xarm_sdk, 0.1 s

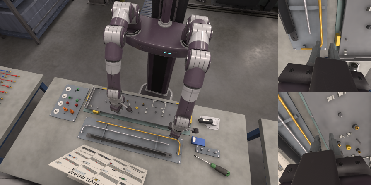R 500 -119 93, -1 -1 -100, -99 11 1, 25. L 539 239 90, -1 0 -100, -99 12 1, 24. Base. Camera 839 149 1015, -47 -18 -87, -32 95 -2
right.set_servo_cartesian([499.5, -118.6, 92.6, 179.6, -0.5, -96.3])
right.set_gripper_position(223)
left.set_servo_cartesian([539.0, 239.0, 90.0, 179.6, 0.1, -96.6])
left.set_gripper_position(218)
base.move(0.0, 0.0, 0.0)

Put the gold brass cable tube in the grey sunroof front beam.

right.set_servo_cartesian([501.7, -121.1, 91.3, 179.5, -0.4, -96.3])
left.set_servo_cartesian([541.4, 236.5, 89.6, 179.5, 0.2, -96.6])
base.move(25.7, -43.8, 5.0)
